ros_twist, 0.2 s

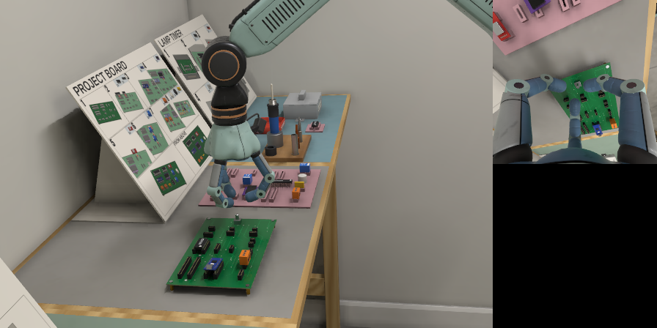R 540 49 900, 0 1 -100, -53 85 1, 30, tips 0 -23 132, 20 11 133, -20 12 132. Camera 397 1049 1354, 11 -93 -36, -99 -9 -8

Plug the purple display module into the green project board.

twist: {linear: {x: -0.018, y: -0.204, z: -0.001}, angular: {x: -0.02, y: 0.01, z: 0.81}}
gripper: {position: 0.030}
thumb: {thumb_x: 0.000, thumb_y: 0.000, thumb_z: 0.000}
index: {index_x: 0.000, index_y: 0.000, index_z: 0.000}
middle: {middle_x: 0.000, middle_y: 0.000, middle_z: 0.000}
